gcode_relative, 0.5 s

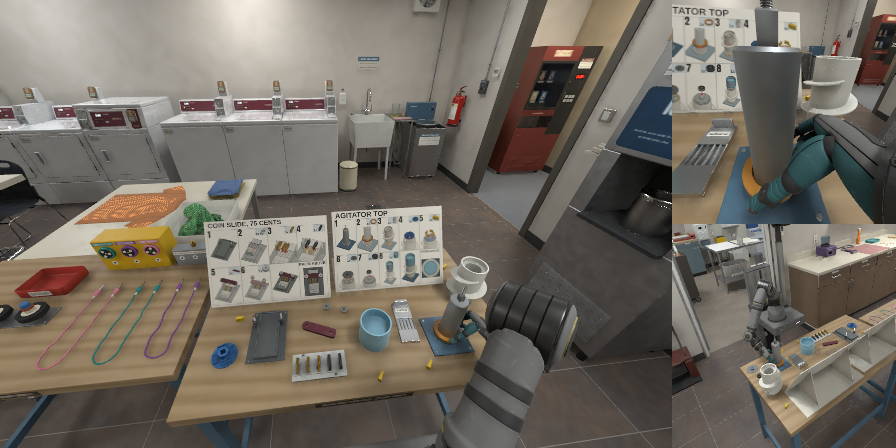R 422 -250 51, 31 61 -73, 90 -44 1, 60, tips 13 -10 103, 13 88 104, 5 38 66. Base. Camera 28 147 719, 82 -9 -56, -11 -99 0

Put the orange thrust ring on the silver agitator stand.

G91 G1 X0.0 Y-1.7 Z103.2 A0.0 B0.0 C0.0 S59.7
M100 (middle) 0.0 -1.8 -1.3
